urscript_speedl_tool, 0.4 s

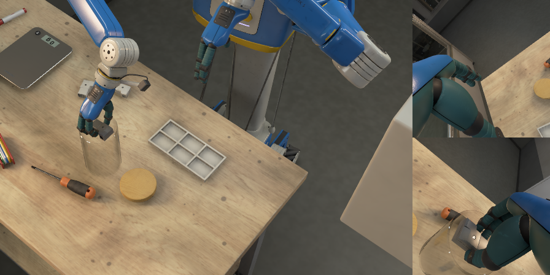R -201 1239 895, 3 100 4, -71 5 -70, 27, tips 14 25 124, 21 67 126, 4 66 125. L 73 956 886, 0 100 0, 51 0 86, 96, tips 15 12 123, 21 -106 124, 4 -106 125. Camera 2305, 5 82 58, 100 -6 0

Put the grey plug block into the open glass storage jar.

speedl(in_tool([0.000, 0.000, 0.000, 0.00, 0.00, 0.00]), a=5) # right
rq_move(152) # right
set_thumb([0.002, -0.023, 0.001]) # right
set_index([0.000, 0.022, 0.001]) # right
set_middle([0.000, 0.022, 0.001]) # right
speedl(in_tool([0.000, 0.000, 0.000, 0.00, 0.00, 0.00]), a=5) # left
rq_move(0) # left
set_thumb([0.000, 0.000, 0.000]) # left
set_index([0.000, 0.000, 0.000]) # left
set_middle([0.000, 0.000, 0.000]) # left
